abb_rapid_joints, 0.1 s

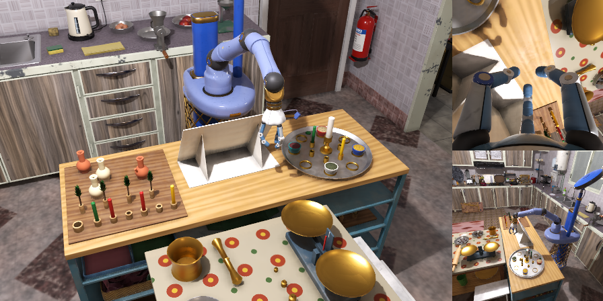R joints -17 50 -29 58 23 68 43, 694 32 201, 17 -1 -99, 62 -77 11, 32, tips 0 -24 146, 21 12 147, -21 12 147. Torso joints 592. Base. Camera 1944 -587 1176, -76 26 -59, 32 95 0
MoveAbsJ [-16.9,49.6,-29.0,57.7,23.1,67.9,42.6], vmax, fine, tool0;
g_MoveTo 31.7;
Set_thumb [0.0,-23.6,146.1];
Set_index [20.8,12.0,146.6];
Set_middle [-20.5,12.3,146.8];
Set_torso [591.5];
Set_base [0.0,0.0,0.0];

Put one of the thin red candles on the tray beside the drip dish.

MoveAbsJ [-16.8,49.6,-28.9,57.7,23.2,67.9,42.5], vmax, fine, tool0;
g_MoveTo 31.6;
Set_thumb [0.0,-23.7,146.1];
Set_index [21.0,12.0,146.6];
Set_middle [-20.9,12.3,146.9];
Set_base [0.0,-50.8,0.1];
